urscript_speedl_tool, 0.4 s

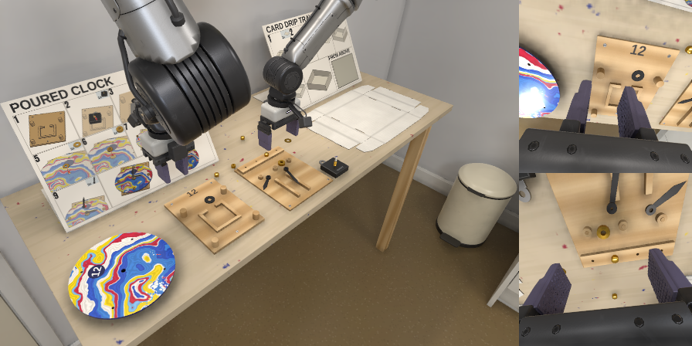R 60 533 817, 0 100 0, -73 0 -69, 94. L -184 500 624, 0 100 0, 74 0 67, 34. Base. Camera 624, 1 63 78, 100 -1 0

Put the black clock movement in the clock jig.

speedl(in_tool([0.000, 0.000, 0.000, 0.00, 0.00, 0.00]), a=5) # right
rq_move(0) # right
speedl(in_tool([-0.049, 0.146, 0.150, 0.01, 0.00, -0.02]), a=5) # left
rq_move(163) # left
set_base([0.000, 0.000, 0.000])
